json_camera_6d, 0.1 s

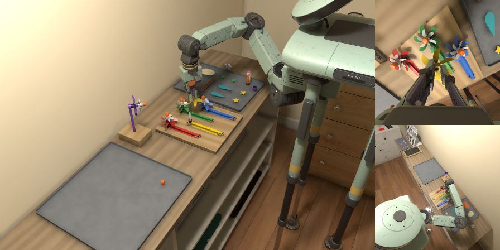R 21 -131 1543, 6 76 65, 92 -29 26, 13. Base. Camera 1041, -5 -76 -65
{"arm": {"position": [0.021, -0.131, 1.543], "rotation": [-0.384, -0.587, 0.713, 0.922, -0.293, 0.255], "gripper": 0.013}, "base": [0.000, 0.000, 0.000]}

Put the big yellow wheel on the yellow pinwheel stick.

{"arm": {"position": [0.012, -0.099, 1.519], "rotation": [-0.384, -0.584, 0.715, 0.922, -0.288, 0.259], "gripper": 0.000}, "base": [0.000, 0.000, 0.000]}
